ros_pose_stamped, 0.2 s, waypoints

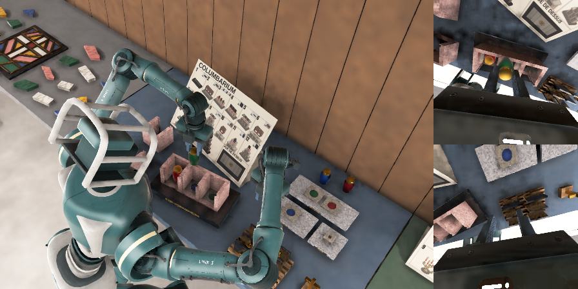R 430 -252 201, 0 0 -100, 18 -98 0, 45. L 353 39 203, -1 0 -100, 47 -88 0, 28. Base. Camera -144 -752 1308, 39 53 -75, 83 -56 4
right_pose: {position: {x: 0.4299, y: -0.2516, z: 0.2010}, orientation: {x: 0.996, y: 0.091, z: -0.002, w: 0.001}}
right_gripper: {position: 0.0449}
left_pose: {position: {x: 0.3534, y: 0.0385, z: 0.2026}, orientation: {x: -0.971, y: -0.241, z: 0.003, w: 0.001}}
left_gripper: {position: 0.0279}
base: {forward: 0.0000, left: 0.0000, turn_left: 0.000}

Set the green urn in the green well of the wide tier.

right_pose: {position: {x: 0.4299, y: -0.2514, z: 0.2011}, orientation: {x: 0.996, y: 0.091, z: -0.002, w: 0.001}}
left_pose: {position: {x: 0.3606, y: 0.0003, z: 0.2026}, orientation: {x: -0.973, y: -0.232, z: 0.000, w: -0.002}}
left_gripper: {position: 0.0202}
